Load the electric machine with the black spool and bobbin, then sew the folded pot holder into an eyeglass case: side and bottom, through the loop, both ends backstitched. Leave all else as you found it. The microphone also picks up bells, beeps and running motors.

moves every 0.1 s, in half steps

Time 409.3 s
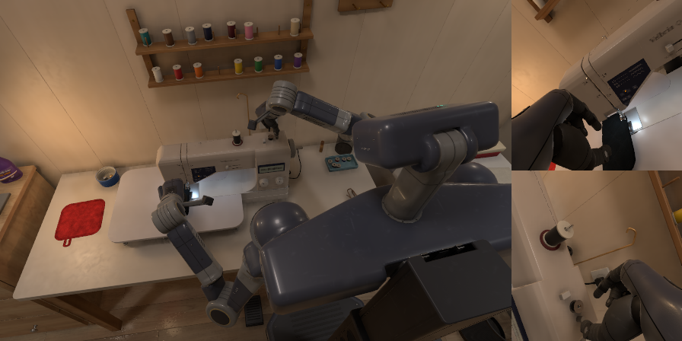C550 R506665435526596513440505580022t515521624i515572625m506544574r490540566l479539560e579650412 L431694385491595530527531409012t515472625i515434626m506456574r490460566l478461560e472711305

hold
hold
hold
hold
hold
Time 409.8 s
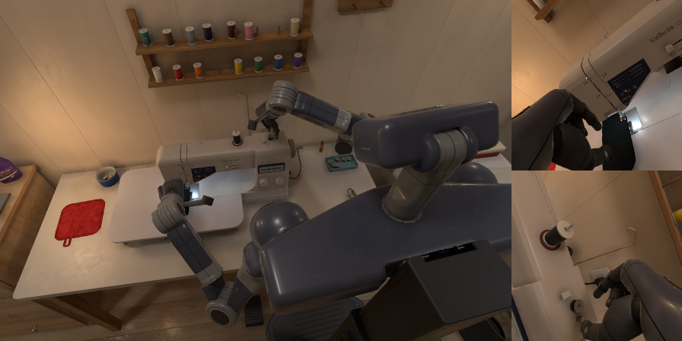C550 R506665435526596513440505580022t515521624i515572625m506544574r490540566l479539560e579650412 L431694385491595530527531409012t515472625i515434626m506456574r490460566l478461560e472711305

hold
hold
hold
hold
hold
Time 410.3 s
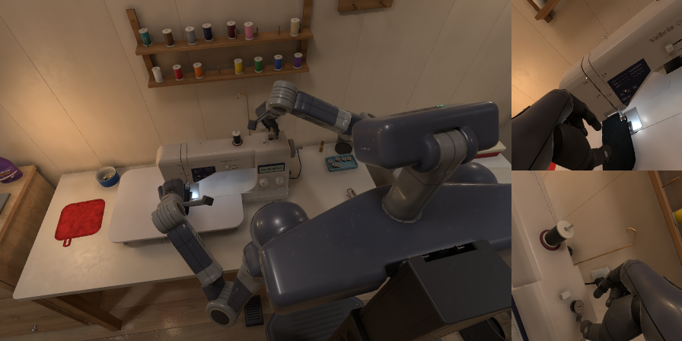C550 R506665435526596513440505580022t515521624i515572625m506544574r490540566l479539560e579650412 L431694385491595530527531409012t515472625i515434626m506456574r490460566l478461560e472711305

hold
hold
hold
hold
hold
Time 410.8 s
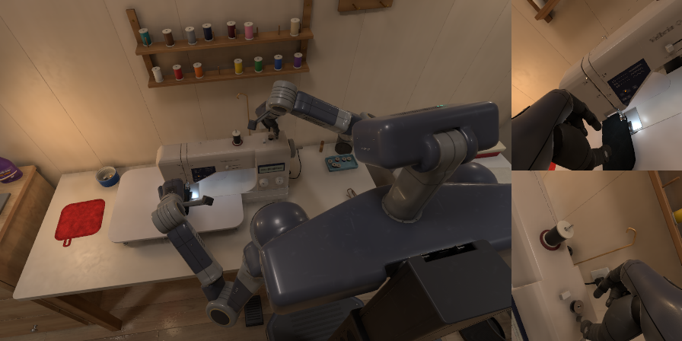C550 R506665435526596513440505580022t515521624i515572625m506544574r490540566l479539560e579650412 L431694385491595530527531409012t515472625i515434626m506456574r490460566l478461560e472711305

hold
hold
hold
hold
hold
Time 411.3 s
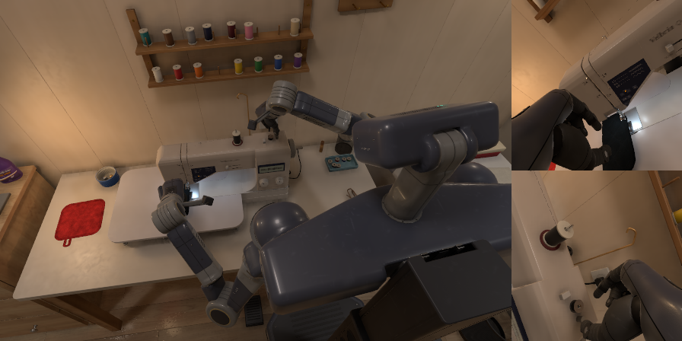C550 R506665435526596513440505580022t515521624i515572625m506544574r490540566l479539560e579650412 L431694385491595530527531409012t515472625i515434626m506456574r490460566l478461560e472711305

hold
hold
hold
hold
hold
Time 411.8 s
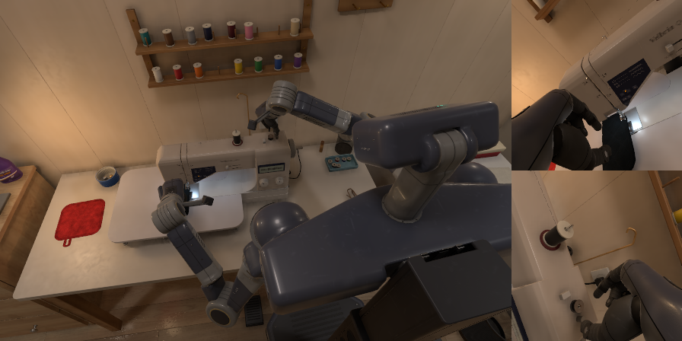C550 R506665435526596513440505580022t515521624i515572625m506544574r490540566l479539560e579650412 L431694385491595530527531409012t515472625i515434626m506456574r490460566l478461560e472711305

hold
hold
hold
hold
hold
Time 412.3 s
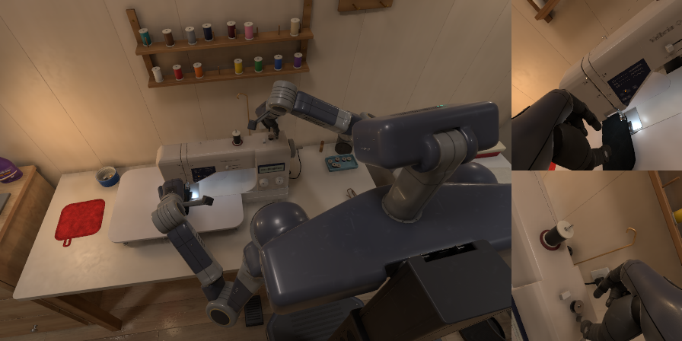C550 R506665435526596513440505580022t515521624i515572625m506544574r490540566l479539560e579650412 L431694385491595530527531409012t515472625i515434626m506456574r490460566l478461560e472711305

hold
hold
hold
hold
hold
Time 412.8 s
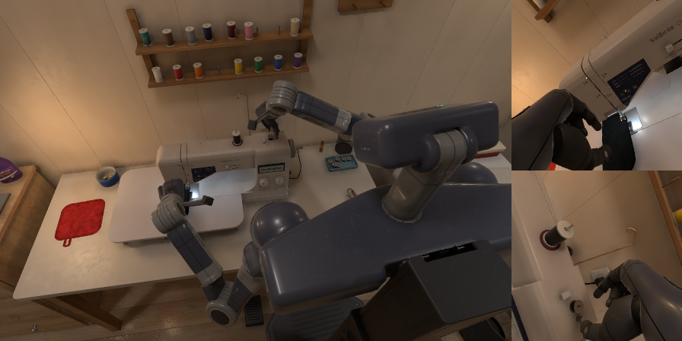C550 R506665435526596513440505580022t515521624i515572625m506544574r490540566l479539560e579650412 L431694385491595530527531409012t515472625i515434626m506456574r490460566l478461560e472711305

hold
hold
hold
hold
hold
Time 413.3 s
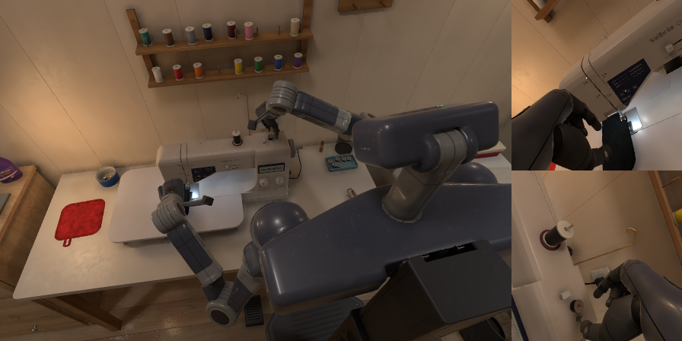C550 R506665435526596513440505580022t515521624i515572625m506544574r490540566l479539560e579650412 L431694385491595530527531409012t515472625i515434626m506456574r490460566l478461560e472711305

hold
hold
hold
hold
hold
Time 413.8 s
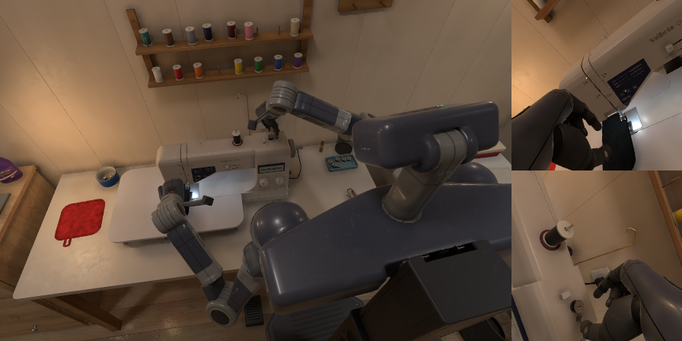C550 R506665435526596513440505580022t515521624i515572625m506544574r490540566l479539560e579650412 L431694385491595530527531409012t515472625i515434626m506456574r490460566l478461560e472711305

hold
hold
hold
hold
hold
